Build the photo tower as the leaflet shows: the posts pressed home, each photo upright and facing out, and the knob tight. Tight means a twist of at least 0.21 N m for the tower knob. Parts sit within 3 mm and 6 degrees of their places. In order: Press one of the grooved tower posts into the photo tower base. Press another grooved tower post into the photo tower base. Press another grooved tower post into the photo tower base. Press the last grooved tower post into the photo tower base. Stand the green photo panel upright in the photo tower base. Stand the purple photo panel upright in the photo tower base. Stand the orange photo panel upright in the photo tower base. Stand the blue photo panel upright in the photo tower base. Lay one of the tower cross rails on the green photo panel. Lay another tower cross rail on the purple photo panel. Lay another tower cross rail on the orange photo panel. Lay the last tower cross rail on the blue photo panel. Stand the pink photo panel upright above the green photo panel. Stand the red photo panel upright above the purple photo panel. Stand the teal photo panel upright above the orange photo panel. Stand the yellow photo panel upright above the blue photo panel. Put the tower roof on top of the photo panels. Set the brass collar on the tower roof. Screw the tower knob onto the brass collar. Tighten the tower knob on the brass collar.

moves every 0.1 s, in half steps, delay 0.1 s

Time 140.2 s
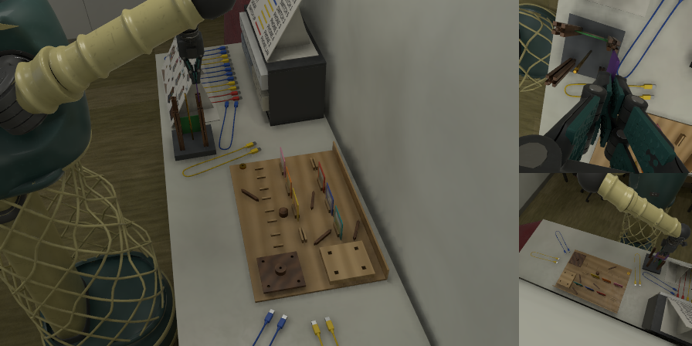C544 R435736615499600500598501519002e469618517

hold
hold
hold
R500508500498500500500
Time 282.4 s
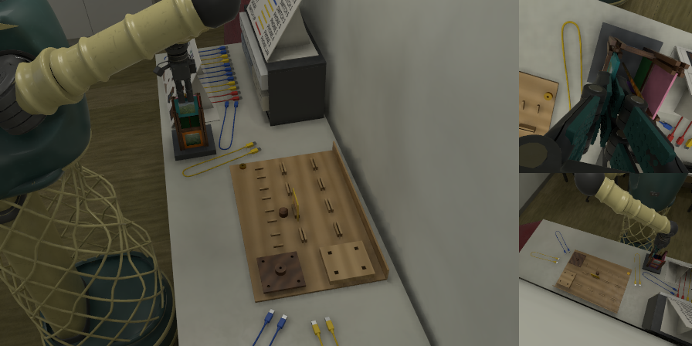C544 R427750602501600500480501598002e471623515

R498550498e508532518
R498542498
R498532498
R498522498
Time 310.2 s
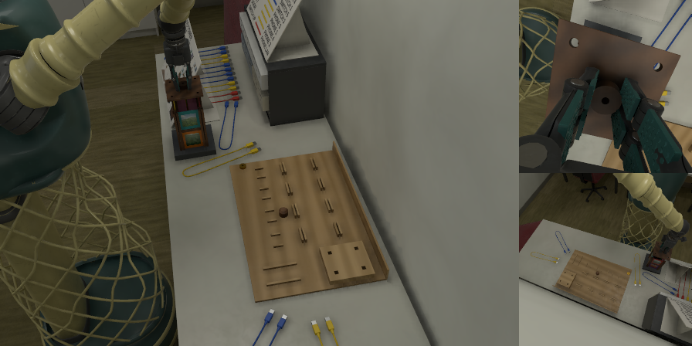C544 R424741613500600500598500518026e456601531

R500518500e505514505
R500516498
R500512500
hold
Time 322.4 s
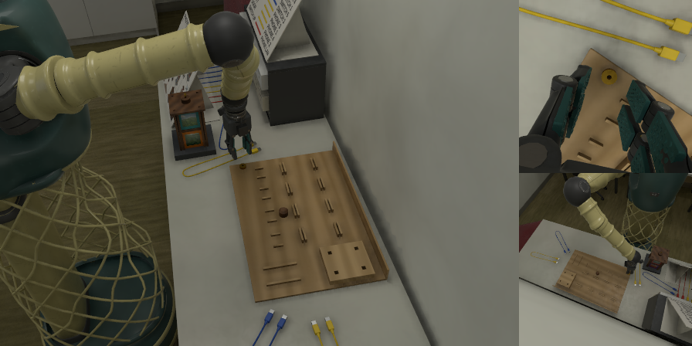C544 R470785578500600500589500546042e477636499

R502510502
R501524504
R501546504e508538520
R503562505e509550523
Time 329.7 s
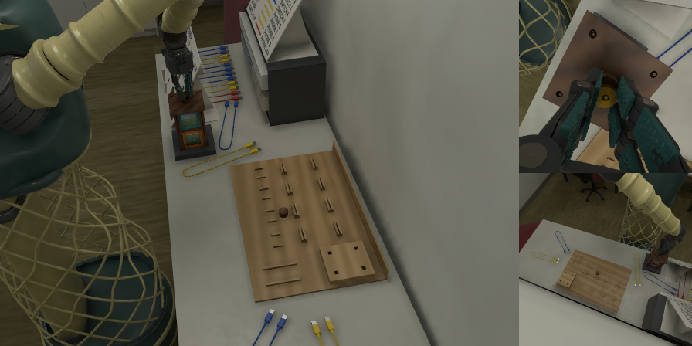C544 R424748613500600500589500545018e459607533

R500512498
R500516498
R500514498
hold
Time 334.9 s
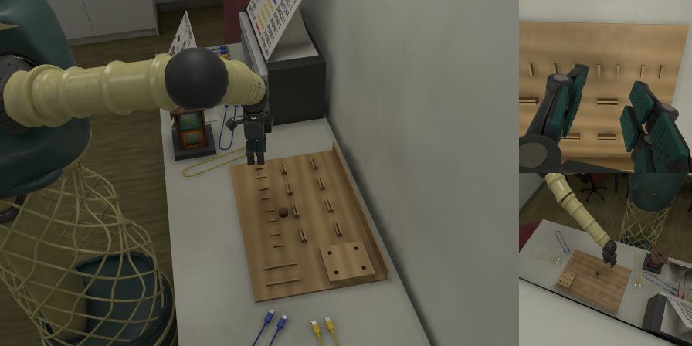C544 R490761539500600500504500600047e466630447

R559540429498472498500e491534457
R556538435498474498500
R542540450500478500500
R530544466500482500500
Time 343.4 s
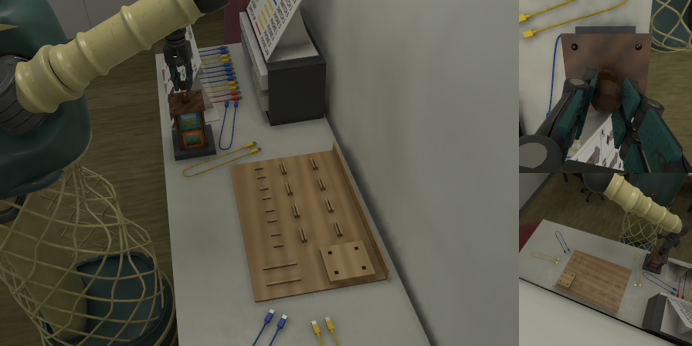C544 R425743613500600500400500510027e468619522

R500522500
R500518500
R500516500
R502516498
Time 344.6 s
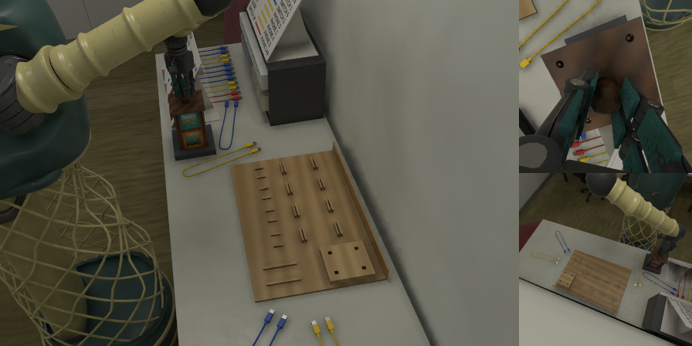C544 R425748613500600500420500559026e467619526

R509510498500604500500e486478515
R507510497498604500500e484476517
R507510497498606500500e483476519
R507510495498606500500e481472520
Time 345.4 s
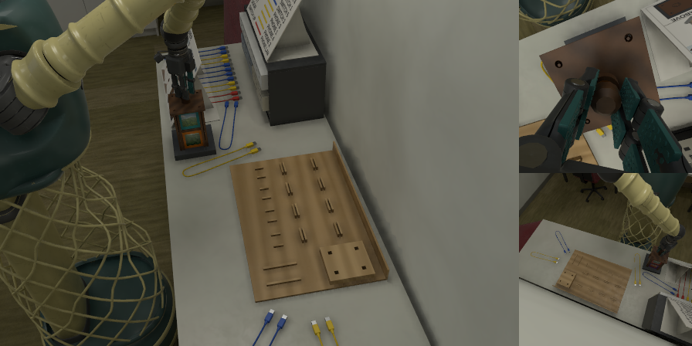C544 R425748613499600501552500586026e460608532

R505508495496606499500e465464535
R503508495496606499500e460462540
R503508495496606499500e455460543
R501508494498606500500e450460546
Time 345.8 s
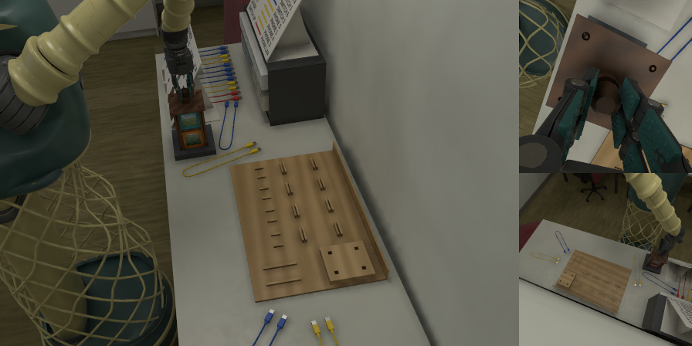C544 R425748613499600501599501514026e450597540

R501506496498604500500e446460549
R501506496498604500500
R498506498498606502500
R500506498498606502500e439472552
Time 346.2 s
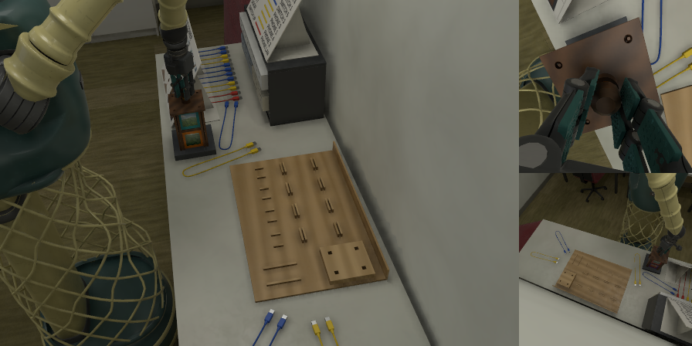C544 R425748613499600501580501439026e437588550

R500506498498604500500
R500506500498600500500e440480548
R500506500498594500500e462490532
R502506500498592500500e486500517
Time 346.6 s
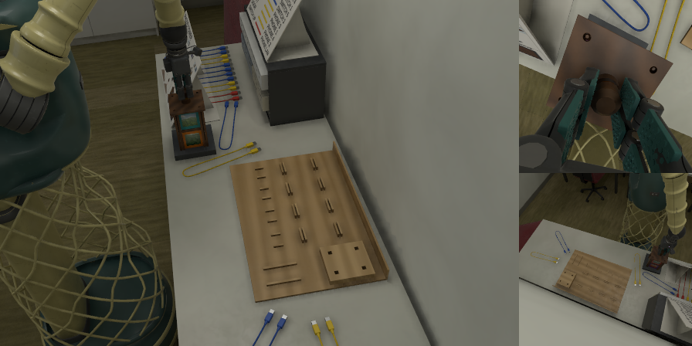C544 R425748613500600501525501403026e427583557

R502506500500592502500e496504509
R502506500500584500500e498504508
R502506502500572500500e501504506
R502506502500552500500e501504504
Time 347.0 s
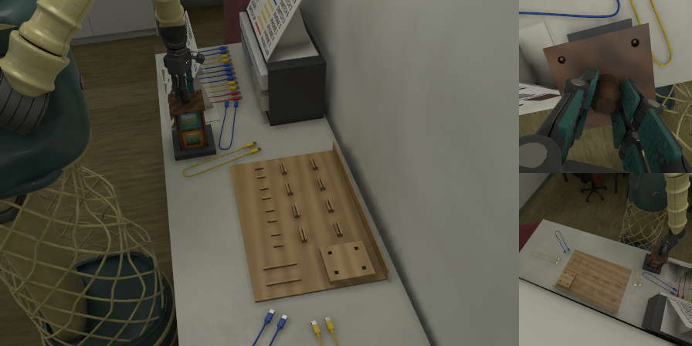C544 R425748613500600500457500410026e425583559

R502506502500526500500
hold
hold
R502506502500500500518
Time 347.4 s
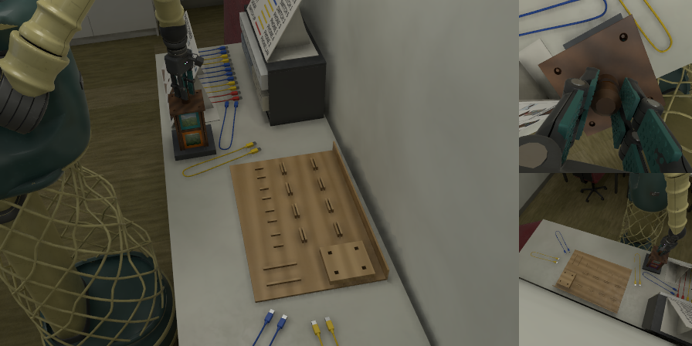C544 R425748613500600500447500415026e425583559

hold
R500504502
hold
R498498500500498500500
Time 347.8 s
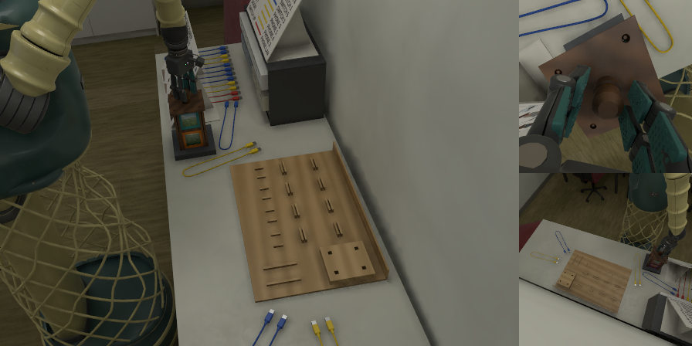C544 R425749613500600500447500415044e425583560

R500496498500486500500
R504494499500470500500
R502496498500458500500
R500498498500448500500e535514471
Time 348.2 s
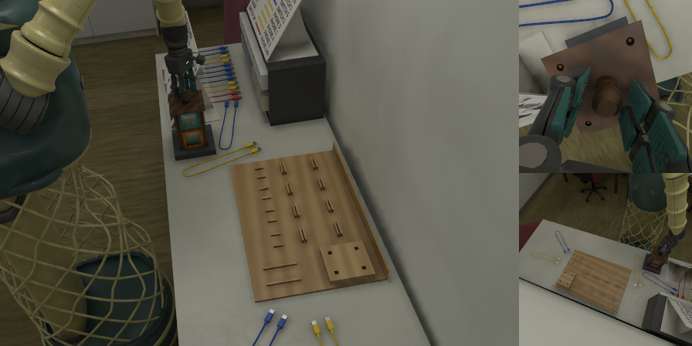C544 R425748613500600500461500408044e427584558

R498500498502428500500
R500500500502410500500
R502500498500400500500e564536453
R500500500500400500500
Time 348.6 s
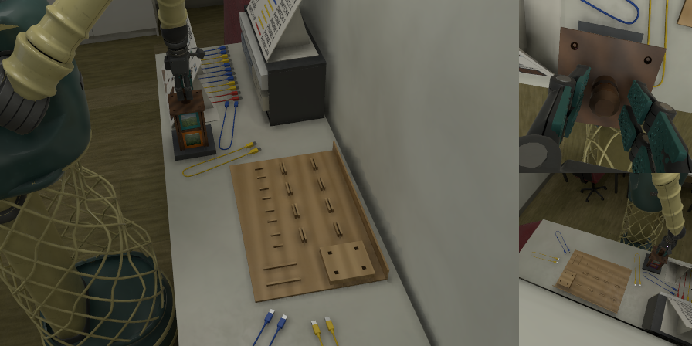C544 R425748613500600500528500404044e440590548

R500500500500400500500e560542454
R500500502500400500500
R500500502500400500500e548542462
R498500500500400500500
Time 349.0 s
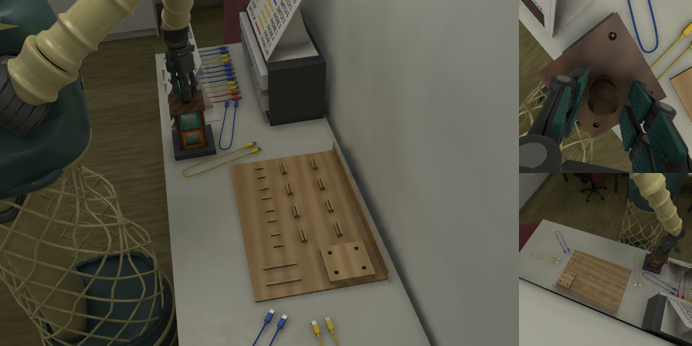C544 R426748613499600500582501442044e449597541

R498500500500400500500e538540468
R498500500500398500500
R500500500500400500500e531538474
R498500500502400500500
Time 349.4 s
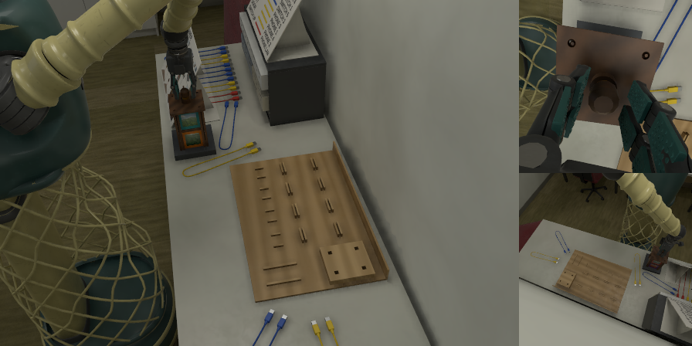C544 R425747613499600499597501525044e459607532

R498502500502398500500e526534477
R500502500500398500500e522532483
R500502500500400500500e520532484
R498500500500400500500e518530484
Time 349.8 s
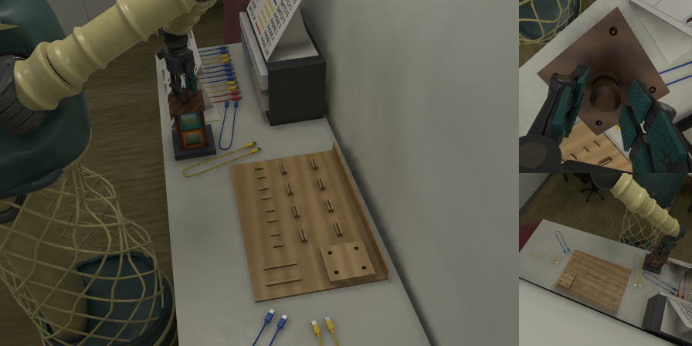C544 R425748613499600500552501585044e465615528

R500500500500400498500
R500500500502400500500e513524487
R498500500500398500500e516528483
R500502500500398500500
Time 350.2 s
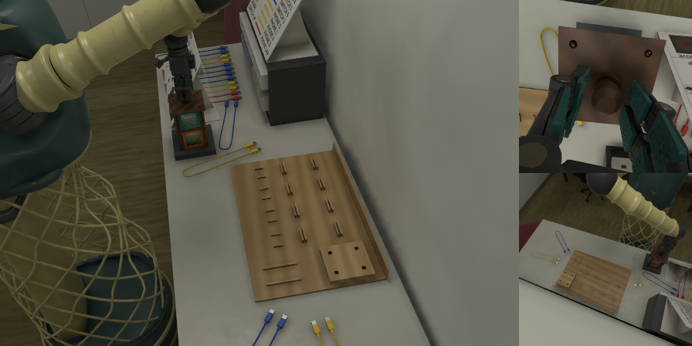C544 R425748613500600500478500598044e468620525

R500502500500400500500e513522489
R500500502502402500500
R500500500500416500500e508516492
R500500500500438500500
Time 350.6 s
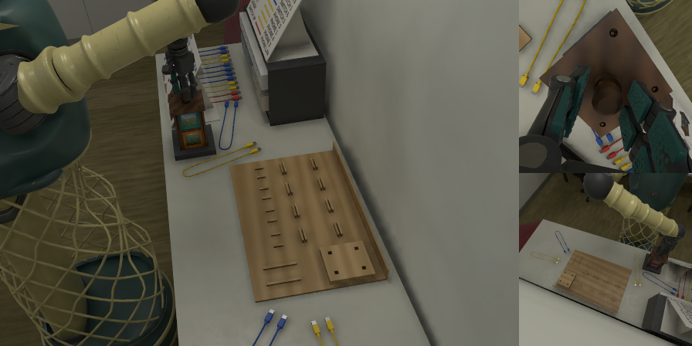C544 R425748613500600500419500559044e470624523

R500498500500464500500
hold
R498500502
R498500502500500500460
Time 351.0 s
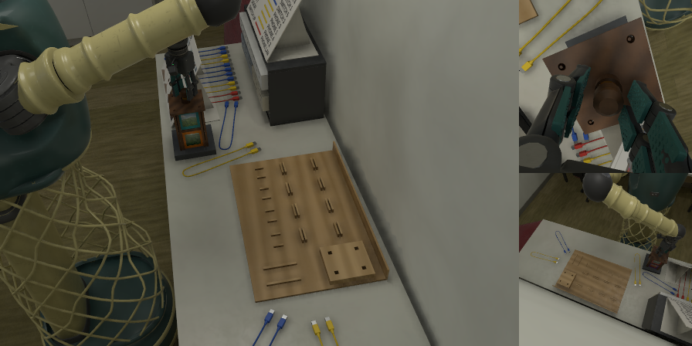C544 R425748613500600500411500546044e470625522

R500500500500500500460
R500500500500500500460
R500500498500500500471
R502500498500504500500
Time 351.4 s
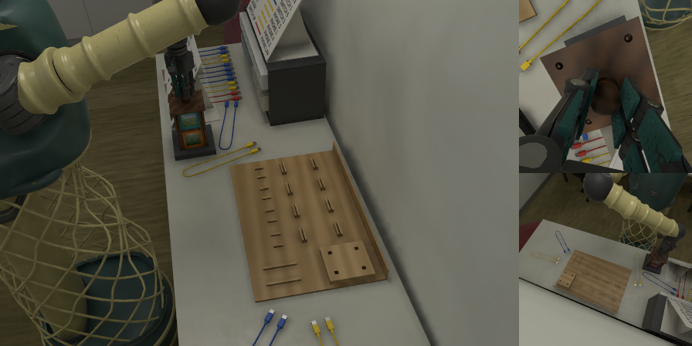C544 R424748613500600500411500545026e470625523

R502500498500524500500e500502498
R502500498500548500500
R502500498500572500500e495488503
R502500498500594500500e492484506
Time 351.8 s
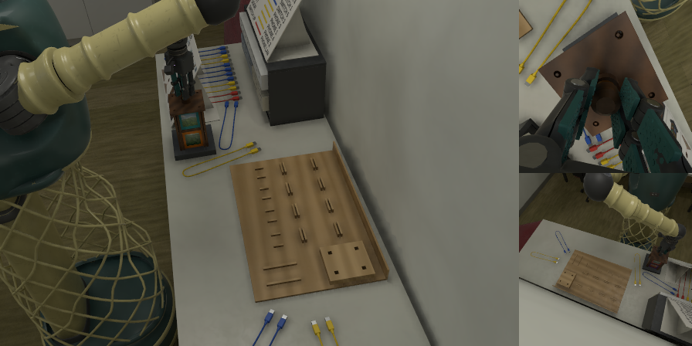C544 R424748613500600500430500572026e469623523

R502500498500604500500
R502500500500604500500e490478510
R502500500500606500500
R502500498500606500500e487476511
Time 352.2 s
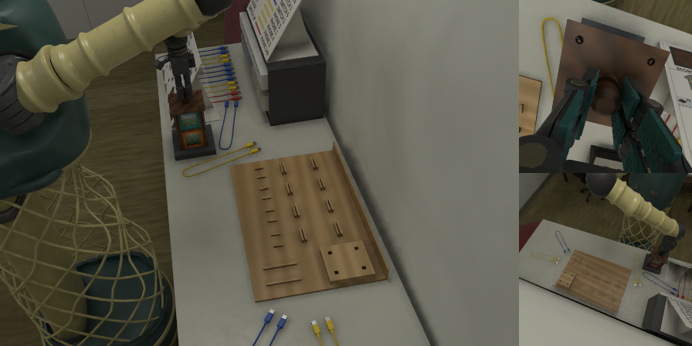C544 R424748613500600500501500600026e467618526

R502500498498606500500
R502498500498604500500e484476515
R502498500500606500500
R502500500500606500500e479468520
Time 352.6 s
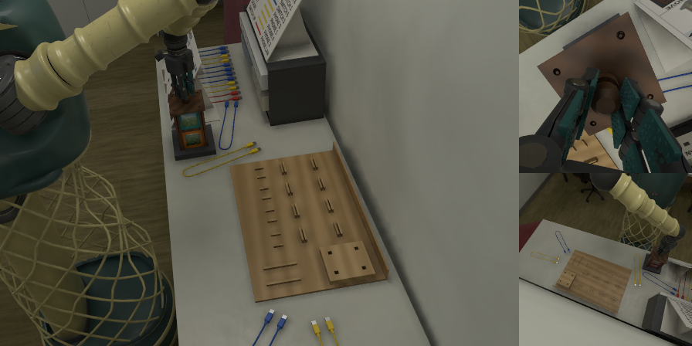C544 R425748613500600500572500570026e463613529

R502500500498606500500
R502498500498604500500e475468521
R502498500498604502500
R504498501500606500500e468460525
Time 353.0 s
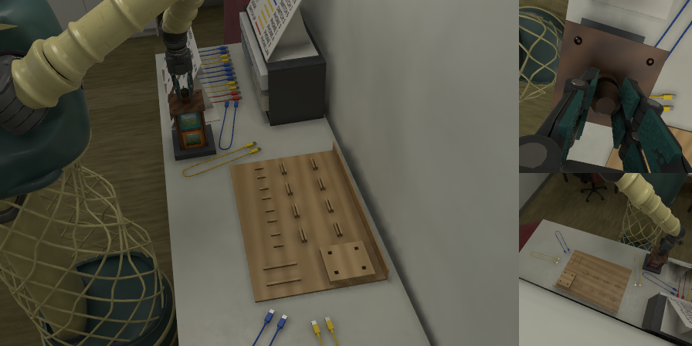C544 R425748613499600500600501498026e457605534

R502498500500606500500
R502498500500604500500e462460530
R504498501498604500500
R504498501498606500500e452460538
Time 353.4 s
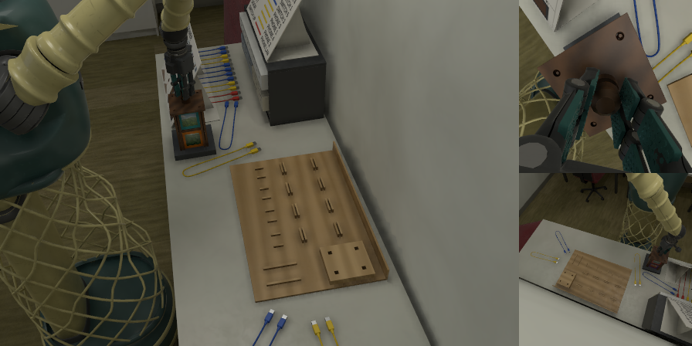C544 R425748613499600500569501428026e449596541

R504500501500606500500
R504500501498604500500
R504500499498604500500e440462546
R504500499498604500500
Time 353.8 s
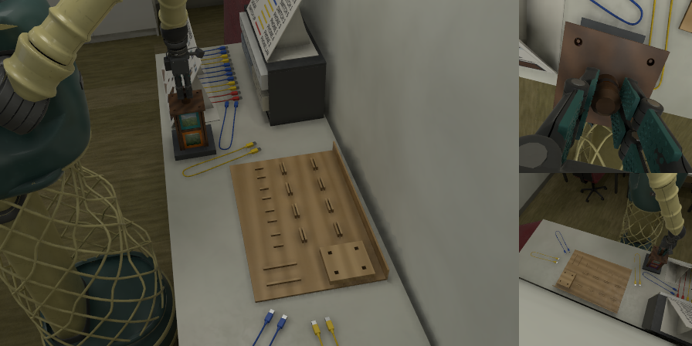C544 R425748613499600501497501400026e437588550

R504498499498604500500e436468545
R502498498498602500500
R502498498498588500500e456482531
R502498498498568500500e483494511
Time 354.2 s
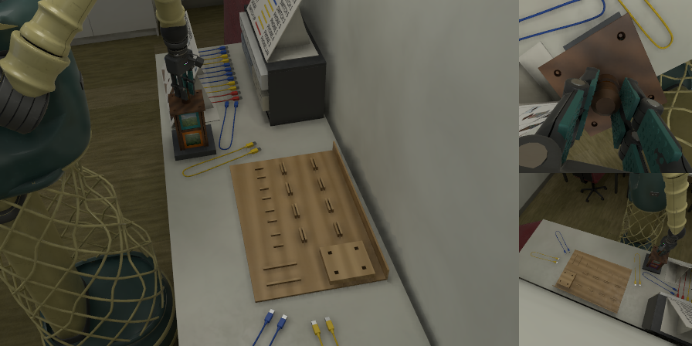C544 R425748613500600501431500428026e424582559

R505498497498538500500
hold
R502498498
hold
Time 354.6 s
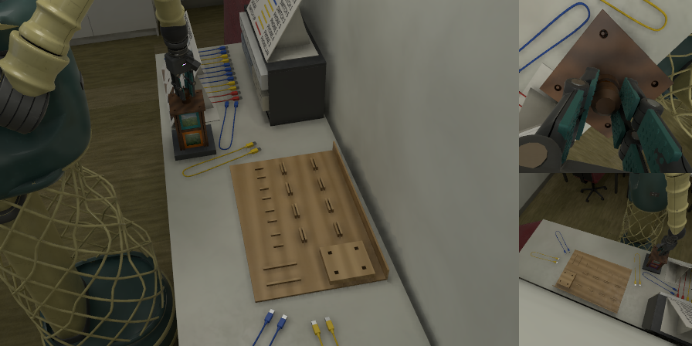C544 R425748613499600501420500440026e424582559

hold
hold
R502498498500500500518
hold
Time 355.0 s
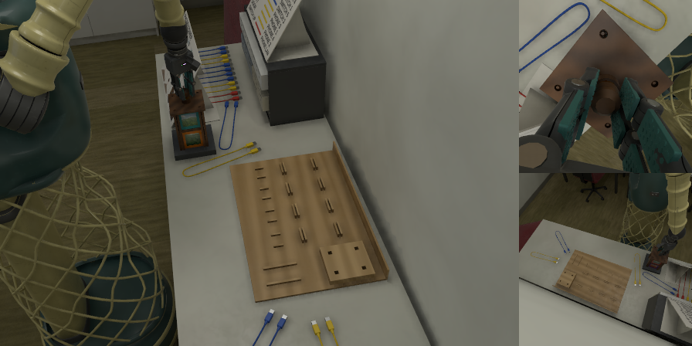C544 R425748613500600501420500440026e423582560

R502498498
hold
R500500500
R500500500500486500500
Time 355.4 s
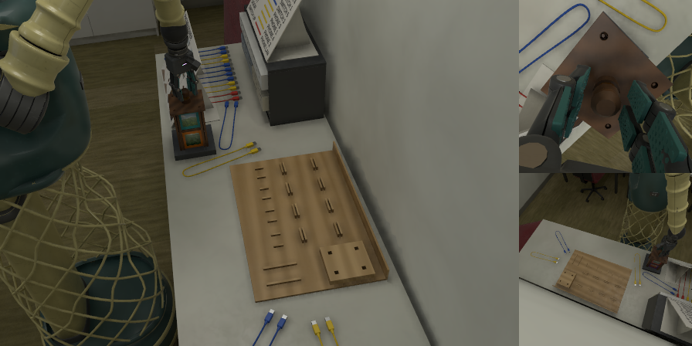C544 R425748613500600501420500440044e423582559

R500500500500470500500
R500502500500456500500e529512482
R500500500500444500500
R500500500500424500500e551522465
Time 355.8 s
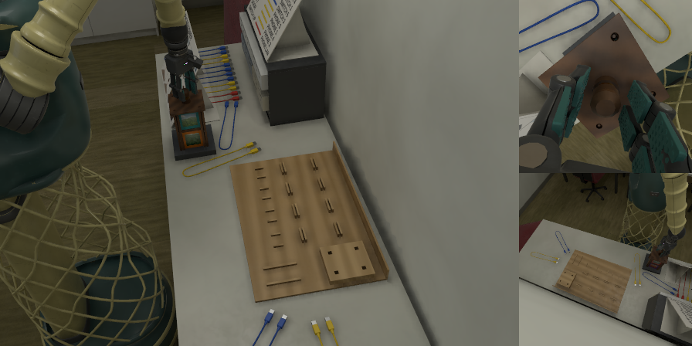C544 R425748613500600501438500422044e427583557

R498500500500404500500
R500500500500394500500e567538450
R500500498500392500500
R500500500500392500500e563544451
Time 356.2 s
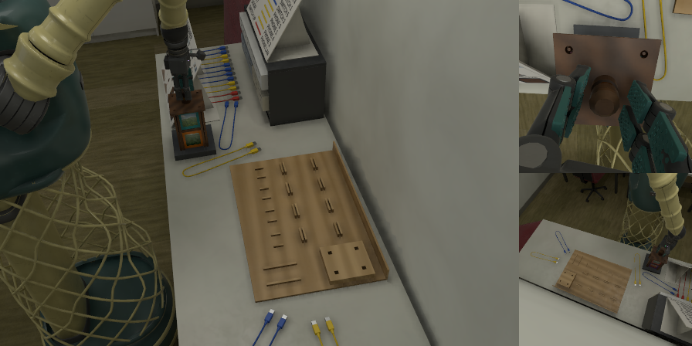C544 R425748613499600500517500401044e443592545

R500500502500392500500
R500500502500392500500e553546459
R500500500500392500500
R500500500502394500500e541542466
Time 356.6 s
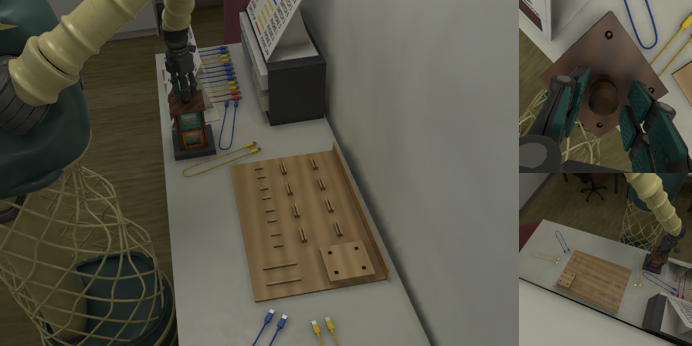C544 R425748613499600500584500445044e454602537

R498500500502394500500e536542469
R498502500500394500500e531540474
R500502502500396500500
R500500502500398500500e523532481
